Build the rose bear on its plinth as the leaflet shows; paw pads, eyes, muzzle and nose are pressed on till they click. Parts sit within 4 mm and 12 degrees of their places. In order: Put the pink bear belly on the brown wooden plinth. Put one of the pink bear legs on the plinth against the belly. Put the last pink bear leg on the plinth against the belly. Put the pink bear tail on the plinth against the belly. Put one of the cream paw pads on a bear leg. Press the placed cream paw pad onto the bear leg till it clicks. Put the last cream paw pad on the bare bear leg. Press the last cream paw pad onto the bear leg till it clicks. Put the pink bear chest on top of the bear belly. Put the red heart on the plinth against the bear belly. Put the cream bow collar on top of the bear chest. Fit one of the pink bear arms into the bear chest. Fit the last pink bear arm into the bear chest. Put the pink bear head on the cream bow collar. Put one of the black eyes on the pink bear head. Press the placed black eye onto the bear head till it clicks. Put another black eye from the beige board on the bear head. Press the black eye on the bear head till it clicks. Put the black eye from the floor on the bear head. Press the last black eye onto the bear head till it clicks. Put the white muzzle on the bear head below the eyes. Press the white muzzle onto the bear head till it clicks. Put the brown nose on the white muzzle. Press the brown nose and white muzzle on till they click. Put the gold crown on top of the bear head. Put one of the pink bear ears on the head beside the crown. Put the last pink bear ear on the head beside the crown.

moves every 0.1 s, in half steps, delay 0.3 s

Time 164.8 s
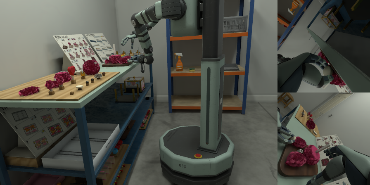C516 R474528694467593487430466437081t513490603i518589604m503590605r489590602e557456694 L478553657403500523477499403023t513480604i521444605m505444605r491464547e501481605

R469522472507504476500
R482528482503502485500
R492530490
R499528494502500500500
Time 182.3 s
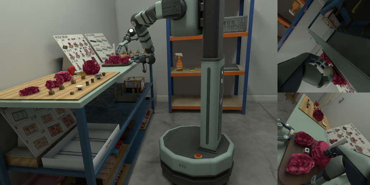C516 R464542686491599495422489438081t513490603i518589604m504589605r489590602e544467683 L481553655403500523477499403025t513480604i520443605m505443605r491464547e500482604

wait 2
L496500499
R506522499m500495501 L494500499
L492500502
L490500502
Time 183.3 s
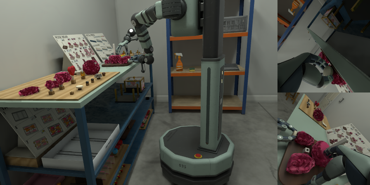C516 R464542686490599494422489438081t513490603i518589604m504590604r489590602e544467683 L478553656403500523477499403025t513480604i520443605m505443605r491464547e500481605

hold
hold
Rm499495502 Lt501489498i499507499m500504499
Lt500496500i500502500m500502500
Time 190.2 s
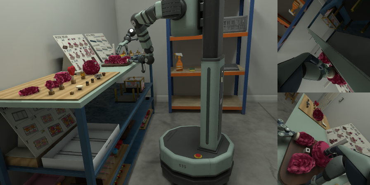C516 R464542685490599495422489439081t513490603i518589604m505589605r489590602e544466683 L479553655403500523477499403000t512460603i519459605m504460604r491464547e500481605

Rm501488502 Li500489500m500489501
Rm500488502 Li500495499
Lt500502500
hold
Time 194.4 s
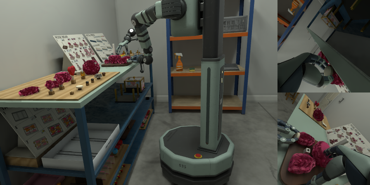C516 R464542685490599495422489438081t513489603i518589604m504590605r489590602e544466683 L477553656403500523477499403028t512481605i520440605m505441605r492466553e501481605

Lt500499500m500501500
Lt500500501i500499500m500500499
Rm500490503 Lt500501501m500499500
Lt500501500i500498500
Lt500501500m500498500
Lt500502500i500498500m500498500
Lt500502500i500499500
Rm501490502 Lr500500501
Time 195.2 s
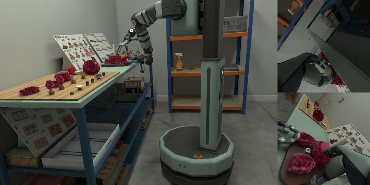C516 R465542685490599495422489438081t513489603i518589604m503590606r489590602e544466683 L477553656403500523477499403030t513482605i520439605m505440605r492466553e501481605

Lr500500502
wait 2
L496500501
Rm500490501 L494498501
L496498499
L498500498
L498500498
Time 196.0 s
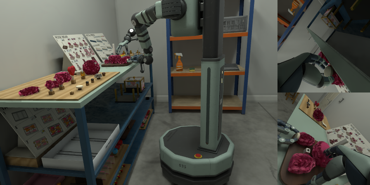C516 R464542685490599494422489438081t513489603i518589604m503590606r489590602e544466683 L477553656403500523477499403032t513483605i520438606m505439605r492466555e501481605

hold
hold
Lt500495500i500504500m500504500
Rm501491503 Lt500493500i500506500m500505500
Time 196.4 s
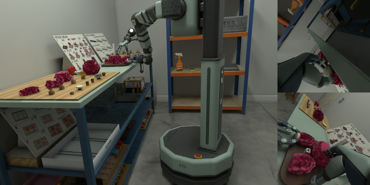C516 R464542685490599495422489438081t513489603i518589604m503590605r489590602e544466683 L476553656403500523477499403032t513483605i520438606m505439605r492466555e501480605

Lm500505500
Lt500496499i499501499m500501499
Lt501491498i499503499m500503499r500500499
Lt501490497r500500497
Rm501490502 Lt501490498m500504499
Li500504499
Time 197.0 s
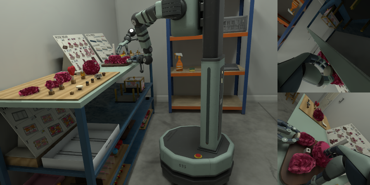C516 R465542685490599495422489438081t513489603i518589604m503590605r489590602e544466683 L476553656403500523477499403028t512482605i520441606m505441606r492466555e501480605

Lr500500498
Lr500500498
R508520498m501490502
Lr500500498
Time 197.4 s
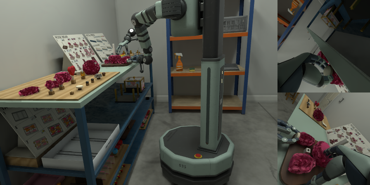C516 R464542685490599495422489438081t513489603i518589604m503590605r489590602e544466683 L476553656403500523477499403026t513480605i520441605m505441606r492466552e501480605

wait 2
Rm500490503 L500498500
L502498498r500499499
hold
Rm500490502
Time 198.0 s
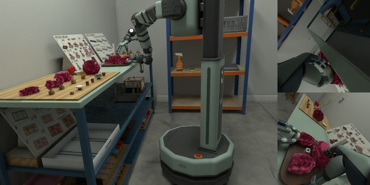C516 R464542685490599495422489438081t513489603i518589604m504590605r489590602e544466683 L476553656403500523477499403026t513480605i520442605m505442605r492466549e501481605

L502500500
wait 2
Lt500494499i499503500m500503499
Lt500498500i500501500m500501500
Lt500501500i500499500m500499500
hold
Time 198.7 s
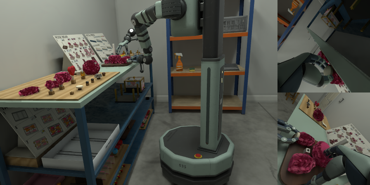C516 R464542685490599494422489438081t513489603i518589604m504589605r489590602e544466683 L477553656403500523477499403026t513480605i520441605m505442605r492465548e501480605

Lt500501500i500499500m500499500
Li500499500m500499500
Lt500503500i500497500m500497500
Lt500506500i500493500m500493500r500501502
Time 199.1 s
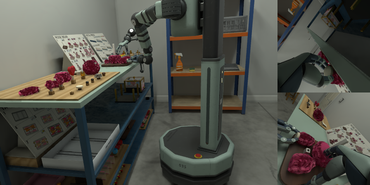C516 R464542685490599494422489438081t513489603i518589604m503590605r489590602e544466683 L477553656403500523477499403028t513481605i520440605m505441606r492465548e501480605

Lt500509500i500490500m500491500r500501504
Li500493500r500501505
Lr500500505
hold
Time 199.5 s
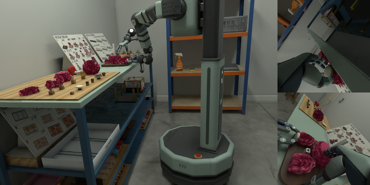C516 R464542685490599494422489438081t513489603i518589604m503590605r489590602e544466683 L477553656403500523477499403037t513485605i520436605m506436606r492465549e501480605

Rm500491501 Li499500500r500500502
hold
hold
L507498496
L517498494
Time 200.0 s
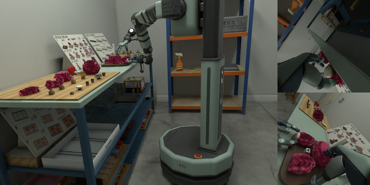C516 R464542685490599494422489438081t513489603i518589604m503590605r489590602e544466683 L477553656403500523477499403048t513491605i520431605m506431606r492466555e501480605

Rm500490503 L522498487
L523494474
L524486460502498498500
L521480444503496495500
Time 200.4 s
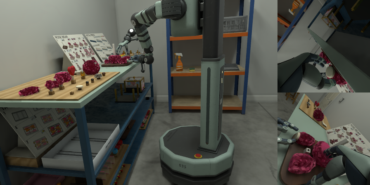C516 R464542685490599495422489438081t513489603i518589604m503590604r489590602e544466683 L479553655403500524476499403048t513491605i520431605m506431606r492466555e500481605

L498476437508490490500
L474474436513484483500
L459470435514482479500
L454468432515480476500
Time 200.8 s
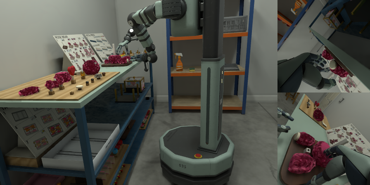C516 R465542685490599494422489438081t513489603i518589604m503590605r489590602e544466683 L484549645402503521479502402048t513491605i520431605m506431606r492466555e495480600

L452468433515480476500
L452470433515480476500
L452470431513480477500
L452470431514480479500
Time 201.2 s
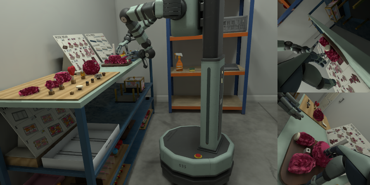C516 R464542685490599495422489438081t513489603i518589604m503590605r489590602e544466683 L475543630402518508495515401048t513491605i520431605m506431606r492466555e484475587

L452470433516480478500
Rm501490503 L451470435515480476500
L451470435513480477500
L451470435513478477500
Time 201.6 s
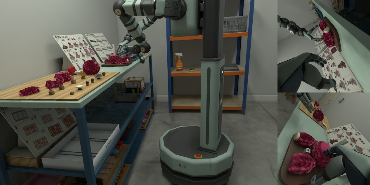C516 R464542685490599495422489438081t513489603i518589604m503590605r489590602e544466683 L465537614406534496513525404048t513491605i520431605m506431606r492466555e477465572

L451470435515478476500
L451470433515480476500
Rm500491502 L453472437513482477500
L458474440512482479500
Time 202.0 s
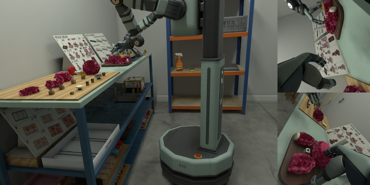C516 R464542685490599495422489438081t513489603i518589604m504589606r489590602e544466683 L455531599416552487533532411048t513491605i520431605m506431606r492466555e475452554

L462478441510482481500
L462480441510482481500
Rm501492501 L464480436511484483500
L467488425513486483500
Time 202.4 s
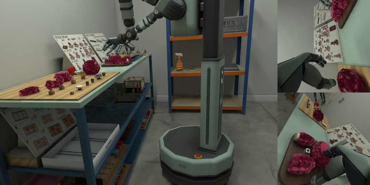C516 R464541685490599495422489438081t513489603i518589604m503589606r489590602e544466683 L446525585428567483551534421048t513491605i520431605m506431606r492466555e484432553

L471496416512484481500
Rm500491502 L476504411512484481500
L482508410513486483500e495504440
L484510409511486483500
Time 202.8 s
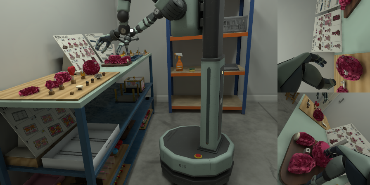C516 R464542685490599495422489438081t513489603i518589604m504589605r489590602e544466683 L439523570440578481565532431048t513491605i520431605m506431606r492466555e492423556

L484512407511484483500
L484512407511484483500
L483512405511486483500
L484512407511486483500
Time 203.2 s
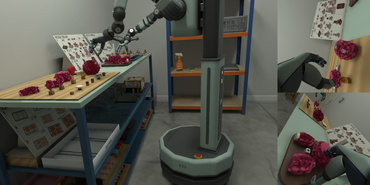C516 R464542685490599495422489438081t513489603i518589604m503589605r489590602e544466683 L435524549454587482576529442048t513491605i520431605m506431606r492466555e492423543

L486512409510484481500
Rm501492503 L486510409510484481500
L486510409509486484500
L483510405509486484500
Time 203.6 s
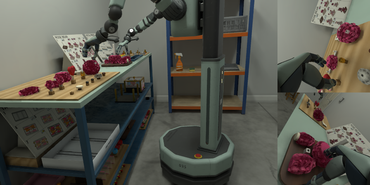C516 R464542685490599495422489438081t513489603i518589604m503589605r489590602e544466683 L432528528468594486585522453048t513491605i520431605m506431606r492466555e492425531

Rm500492502 L479512404511484483500
L480514408511484483500
L485516411511486483500
Rm501493502 L492526416509488486500
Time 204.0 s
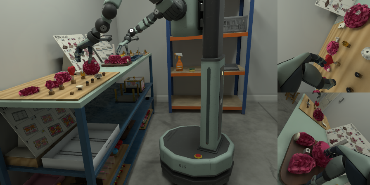C516 R464542685490599495422489438081t513489603i518589604m503589606r489590602e544466683 L429530507482598490593514465048t513491605i520431605m506431606r492466555e492430521

L498534425507488486500
L502540444504490491500
L502540465503494495500
Rm501494502 L504534483
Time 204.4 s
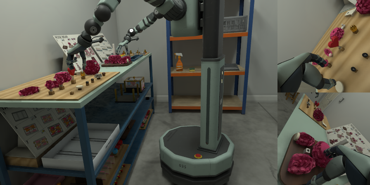C516 R464542685490599495422489438081t513489603i518589604m503589606r489590602e544466683 L427536488495600498597504475048t513491605i520431605m506431606r492466555e491440510

L503528493500498498500
L500520500
L498514502
Rm500494501
